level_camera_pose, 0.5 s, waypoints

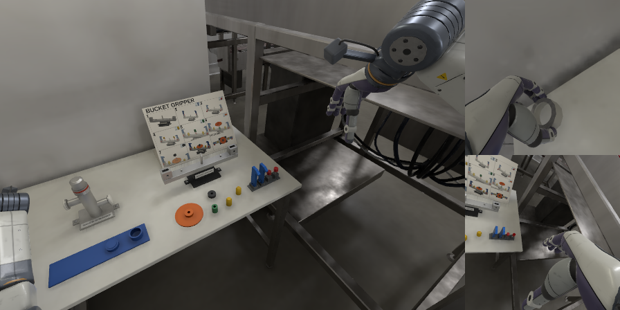R 243 250 432, 0 100 0, 6 0 100, 96, tips 15 -12 123, 21 106 124, 4 106 125, -13 107 122, -28 104 102. L -657 635 303, 0 100 0, 84 0 55, 52, tips 15 -13 124, 23 -80 125, 6 -81 126, -10 -41 58, -21 -40 52. Base. Camera 1539, 0 62 78, 100 0 0
R561563358500600500506500600096t500500500i500500500m500500500r500500500l500500500 L336659326500600500584500555052t500500500i500500500m500500500r500500500l500500500 B500500500

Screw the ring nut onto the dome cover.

L344644340500600499591501541037t500489499i500505500m501508498l500498498
